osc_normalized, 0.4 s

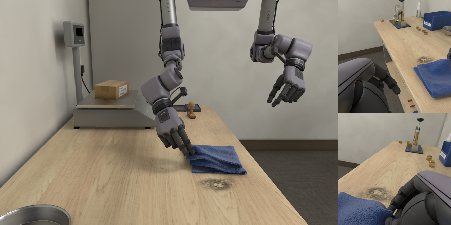R 553 -89 54, 7 51 -86, 99 5 11, 3, tips 16 39 122, 21 58 125, 5 55 123, -12 43 56, -28 40 51. L 361 190 163, 1 -50 -87, -99 -13 6, 24, tips 15 -19 124, 23 -74 126, 5 -43 75, -11 -40 66, -27 -38 60. Base. Camera 1278 -89 367, -96 -8 -27, -9 100 2

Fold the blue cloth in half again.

[-0.013, 0.000, 0.058, 0.000, 0.000, 0.000, 1.00, -0.005, 0.010, 0.002, 0.000, 0.000, 0.000, 0.000, -0.007, 0.004, 0.000, 0.000, 0.000, 0.000, 0.000, 0.000, 0.000, 0.000, 0.000, 0.000, 0.000, 0.000, 0.50, 0.000, 0.000, 0.000, 0.000, 0.000, 0.000, 0.000, 0.000, 0.000, 0.000, 0.000, 0.000, 0.000, 0.000, 0.000, 0.000, 0.000, 0.000]
